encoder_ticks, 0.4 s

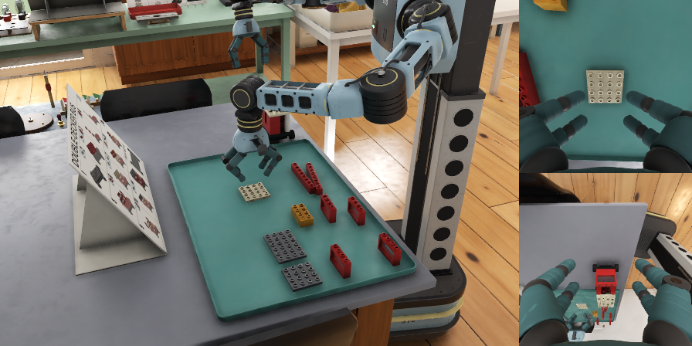R joints 59 57 -52 98 -86 95 23, 471 -240 918, -8 33 -94, -97 -22 1, 80, tips 19 -48 131, 19 48 131, -19 48 131, -19 -48 131. L joints 67 54 -76 88 -103 84 49, 511 296 815, 0 0 -100, 96 26 0, 48, tips 19 32 116, 19 -32 116, -19 -32 116, -19 32 116. Torso joints 652. Base. Camera 574 1417 1510, -6 -85 -52, -100 9 -3
2717,2702,1452,3161,1069,3128,2313,80,19,-48,131,19,48,131,-19,48,131,-19,-48,131,2805,2660,1181,3055,870,3004,2604,48,19,32,116,19,-32,116,-19,-32,116,-19,32,116,652,0,0,2048

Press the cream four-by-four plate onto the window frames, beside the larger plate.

2717,2702,1452,3161,1069,3128,2313,80,19,-49,131,19,48,131,-19,48,131,-19,-47,131,2799,2655,1178,3048,865,2994,2604,47,19,32,116,19,-31,115,-19,-31,115,-19,32,116,652,0,0,2048
